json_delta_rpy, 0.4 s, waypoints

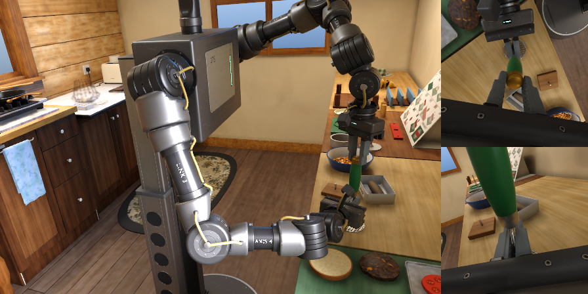R 529 -9 76, 34 93 -14, 94 -34 0, 5. L 524 -25 220, 0 0 -100, -72 69 0, 26. Base. Camera 493 -923 632, -35 85 -39, 93 35 -7

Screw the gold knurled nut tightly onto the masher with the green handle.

{"right": {"position": {"x": 0.3, "y": 0.2, "z": 0.0}, "rotation": {"roll": -0.3, "pitch": 0.0, "yaw": 0.3}, "grip": 0.00}, "left": {"position": {"x": 0.2, "y": -0.2, "z": 0.8}, "rotation": {"roll": -0.1, "pitch": 0.0, "yaw": 2.8}, "grip": 0.37}}
